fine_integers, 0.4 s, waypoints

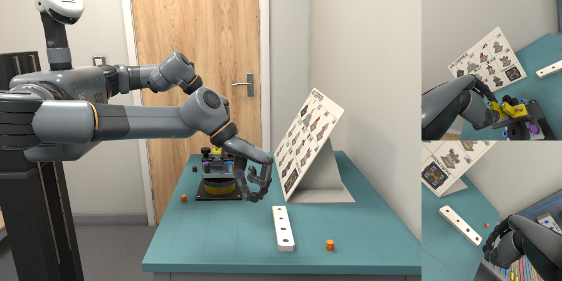R 602 -307 130, 0 -18 -98, 100 0 0, 2, tips 16 33 123, 25 59 125, 6 45 64, -14 43 56. L 503 11 200, 2 2 -100, -96 -28 -2, 4, tips 17 -31 123, 25 -59 124, 6 -45 63, -14 -43 56. Base. Camera 584 -1019 467, -10 95 -28, 99 8 -6
60238,-30677,13037,21254,21260,-1858,245,1623,3303,12338,2460,5916,12460,560,4479,6362,-1354,4260,5621,50324,1078,20008,-24916,18686,-70,408,1694,-3145,12302,2460,-5912,12442,560,-4495,6331,-1361,-4331,5619,0,0,0

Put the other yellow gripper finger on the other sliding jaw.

60265,-30694,12964,21340,21164,-1864,0,2217,5324,11625,2364,4055,11623,560,4481,6353,-1343,4264,5613,50324,1078,19808,-24926,18650,-56,0,2164,-4773,11767,2360,-4214,11742,560,-4406,6325,-1345,-4288,5657,-10,0,-11
